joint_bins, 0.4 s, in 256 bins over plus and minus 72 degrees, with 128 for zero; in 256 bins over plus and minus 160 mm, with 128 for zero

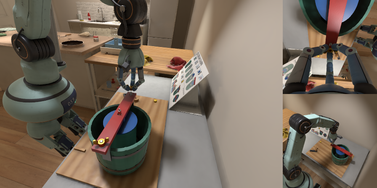R joints 20 17 100 3 56 -168, 442 -157 1039, 0 0 -100, -84 54 0, 12, tips 0 -12 146, 12 7 147, -14 7 147. Torso joints 280. Base. Camera 496 -586 1295, -3 83 -56, 100 6 4

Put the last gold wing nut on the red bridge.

128 129 129 128 126 128 0 128 128 128 128 128 128 128 128 128 128 128 128 128
